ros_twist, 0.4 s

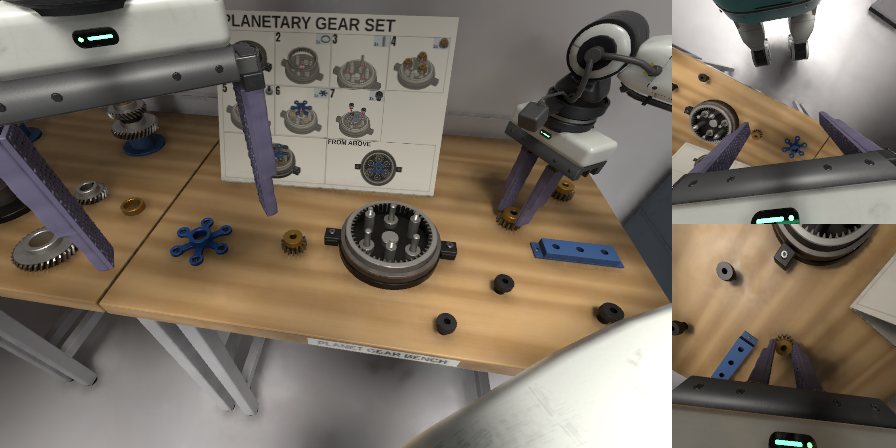R 359 -490 881, 0 0 -100, 99 -10 0, 30. L 373 -11 1062, 0 0 -100, 0 100 0, 128. Base. Head -27 46. Camera 142 -36 1264, 62 -31 -72, -45 -89 0

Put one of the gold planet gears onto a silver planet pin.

right_twist: {linear: {x: 0.001, y: 0.025, z: 0.062}, angular: {x: 0.00, y: 0.00, z: -0.02}}
right_gripper: {position: 0.000}
left_twist: {linear: {x: 0.000, y: 0.000, z: 0.000}, angular: {x: 0.00, y: 0.00, z: 0.00}}
left_gripper: {position: 0.128}
cmd_vel: {linear: {x: 0.000, y: 0.000}, angular: {z: 0.000}}
head: {pan: 0.00, tilt: 0.00}
